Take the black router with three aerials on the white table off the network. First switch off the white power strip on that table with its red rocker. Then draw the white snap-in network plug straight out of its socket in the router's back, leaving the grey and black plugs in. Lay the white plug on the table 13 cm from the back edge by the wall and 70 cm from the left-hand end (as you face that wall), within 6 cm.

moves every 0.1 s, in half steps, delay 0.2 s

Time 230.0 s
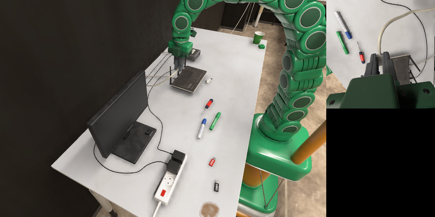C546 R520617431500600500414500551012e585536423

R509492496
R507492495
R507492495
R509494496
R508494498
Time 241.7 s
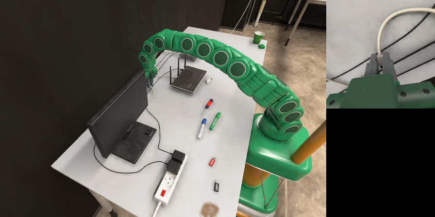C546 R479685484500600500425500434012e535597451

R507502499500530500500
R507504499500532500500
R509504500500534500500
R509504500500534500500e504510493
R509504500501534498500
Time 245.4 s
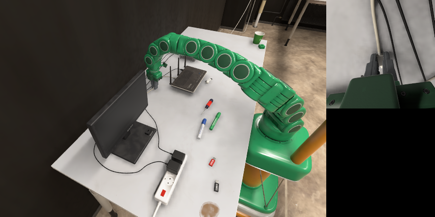C546 R487689486500600500424500566012e540602450

R500502500501508498507
R500500500501506498500
R500498500500504500500
hold
hold
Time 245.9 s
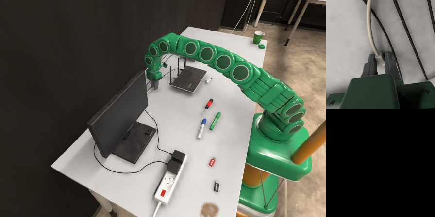C546 R487690486500600500428500569020e539603449

R500500500500500500490
R500500500500500500480
hold
hold
hold
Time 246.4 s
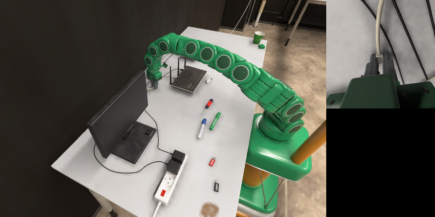C546 R487690486500600500428500570013e540603449

hold
hold
hold
hold
hold
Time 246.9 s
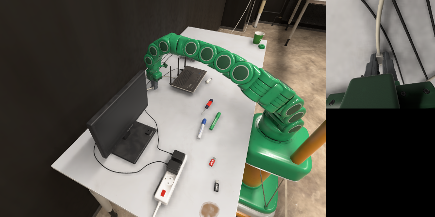C546 R487690486500600500428500570012e540603449

hold
hold
hold
hold
hold
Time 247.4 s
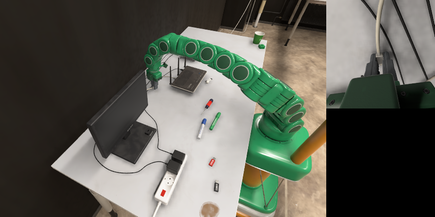C546 R487690486500600500428500570012e540603449

R504478505500502500500
R509452509500506500500
R512428516500508500500e508468498
R513414521501510498500
R518408529501514498500
R523416536500518500500e514458517
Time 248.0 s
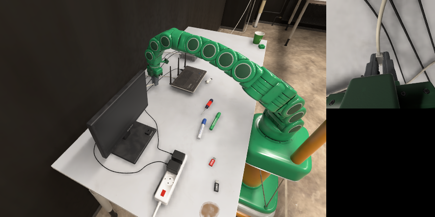C546 R488681488499600500431500572012e542598449

R537440553498526499500e522466535
R546464569498532499500e528474552
R550484578500534500500e529486558
R550494578500534500500
R549498576501532498500e522506547
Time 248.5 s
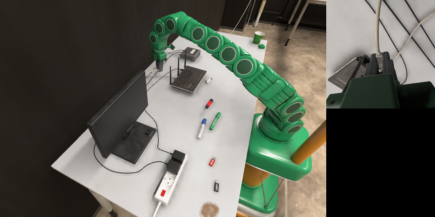C546 R497662500500600500447500585012e547588456

R549500576501532498500e524500550
R549500571500532500500e528500552
R550500570500532500500e532498553
R551500556502532501500e543484547
R554500539502532501500e550476537
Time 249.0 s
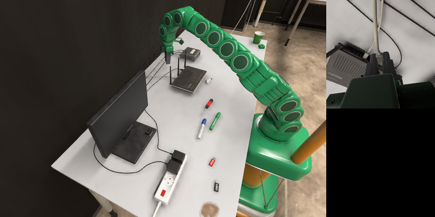C546 R510662521500600500476500597012e554589470

R556496515500532500500e555474520
R558496496500534500500
R554498482500530500500
R549498477498528499500
R548498476498528499500e571472512
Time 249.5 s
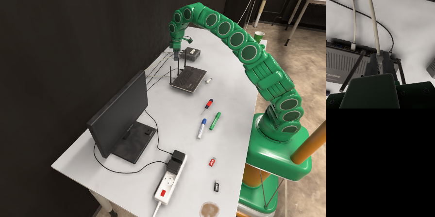C546 R525662529500600501507499600012e568583478

R552500472498528499500e580468517
R557496472497528501500
R560500467497528501500
R565502461497528501500
R569506454497526501500
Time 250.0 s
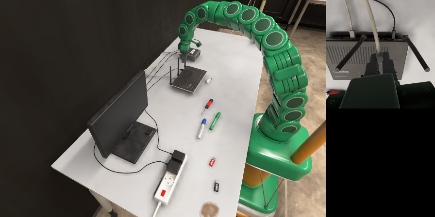C546 R539662523500600501533499594012e589575480

R574512450497522501500
R578514443496522500500
R583516439496522500500
R582514440496520500500e591502494
R583518439496520500500e588506490
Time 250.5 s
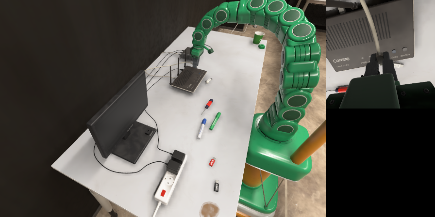C546 R558665510500600502554499584012e614571482

R583518439496520500500e582502484
R584516440497520498500e576498479
R581516442495520497500
R576516446495520497500
R566514452497518498500
